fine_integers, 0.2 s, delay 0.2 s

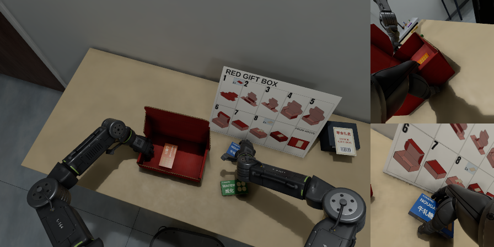R 560 -106 18, 8 19 -98, 95 -33 2, 69, tips 12 -2 105, 17 80 106, 3 80 106, -11 81 102, -23 82 89. L 473 271 14, -1 0 -100, 10 99 0, 3, tips 13 -32 104, 18 -48 104, 3 -48 103, -11 -48 103, -23 -48 92. Base. Camera 220 43 1027, 38 8 -92, 21 -98 0
55971,-10606,1787,-24576,-17547,-2767,6949,1246,-181,10463,1719,8035,10574,346,8022,10553,-1050,8083,10248,-2287,8152,8909,47317,27055,1392,-1627,-31320,-36,339,1315,-3194,10380,1756,-4798,10381,335,-4787,10339,-1090,-4803,10279,-2274,-4755,9205,0,0,0

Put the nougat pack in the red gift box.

55945,-10654,1591,-24574,-17548,-2766,6412,1246,169,10463,1719,7785,10574,346,7622,10552,-1050,7733,10248,-2287,7902,9009,47321,27052,1394,-1614,-31318,-31,0,1813,-6084,8788,1658,-3004,9472,369,-4037,9959,-1073,-4668,10238,-2270,-4740,9203,0,5,2
